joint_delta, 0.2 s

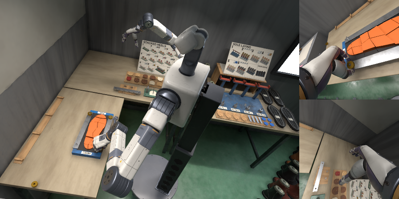R joints 72 62 -43 112 -112 94 -141, 538 -317 432, 0 0 -100, 100 0 0, 96, tips 15 -12 123, 21 106 124, 4 106 125, -13 107 122, -28 104 102. L joints 5 62 -54 131 0 -84 101, 350 295 51, 0 0 -100, -83 -56 0, 17, tips 15 -24 124, 16 -68 125, 6 -44 74, -10 -40 66, -21 -39 60. Torso joints 816. Camera -39 786 1066, 22 -70 -68, -89 -43 16

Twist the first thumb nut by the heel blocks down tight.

L499502500500500501501498t500500499i500506500m500500500r500500500l500500500
